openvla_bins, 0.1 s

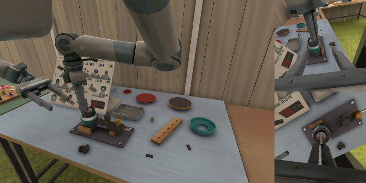R -231 67 613, 3 91 42, 53 35 -78, 8. L -344 48 632, 85 50 -16, -39 39 -84, 78. Base. Camera 431, -2 -91 -42

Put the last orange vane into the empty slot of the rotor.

128 128 127 128 128 128 18 128 128 128 128 128 128 155 128 128 128
